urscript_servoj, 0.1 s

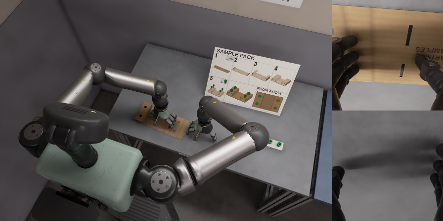R joints 95 47 -122 106 -61 -4 61, 473 -271 27, -1 0 -100, 7 100 0, 124, tips 0 -71 145, 23 70 147, 0 71 146, -23 70 147. L joints 85 1 -110 80 -69 -2 76, 488 -48 20, 0 -1 -100, 7 100 -1, 77, tips 0 48 145, 23 -47 146, 0 -47 146, -23 -48 146. Torso joints 806. Base. Camera -99 -364 1348, 43 21 -88, 36 -93 -5
servoj([1.6507, 0.8127, -2.1326, 1.8491, -1.0717, -0.0731, 1.0691]) # right
rq_move(3) # right
set_thumb([0.000, -0.071, 0.145]) # right
set_index([0.023, 0.070, 0.147]) # right
set_middle([0.000, 0.071, 0.146]) # right
set_ring([-0.023, 0.070, 0.147]) # right
servoj([1.4806, 0.0102, -1.9154, 1.3989, -1.2063, -0.0354, 1.3246]) # left
rq_move(99) # left
set_thumb([0.000, 0.048, 0.145]) # left
set_index([0.023, -0.047, 0.146]) # left
set_middle([0.000, -0.047, 0.146]) # left
set_ring([-0.023, -0.048, 0.146]) # left
set_torso([0.806])
set_base([0.000, 0.000, 0.0000])

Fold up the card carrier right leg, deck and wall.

servoj([1.6300, 0.7991, -2.1347, 1.8228, -1.0561, -0.0762, 1.0516]) # right
rq_move(0) # right
set_thumb([0.000, -0.076, 0.145]) # right
set_index([0.023, 0.074, 0.147]) # right
set_middle([0.000, 0.074, 0.147]) # right
set_ring([-0.023, 0.074, 0.147]) # right
servoj([1.4609, 0.0002, -1.9340, 1.3767, -1.1954, -0.0403, 1.3125]) # left
rq_move(85) # left
set_thumb([0.000, 0.052, 0.145]) # left
set_index([0.023, -0.050, 0.146]) # left
set_middle([0.000, -0.050, 0.147]) # left
set_ring([-0.023, -0.050, 0.147]) # left
set_torso([0.805])
set_base([0.000, 0.000, 0.0001])
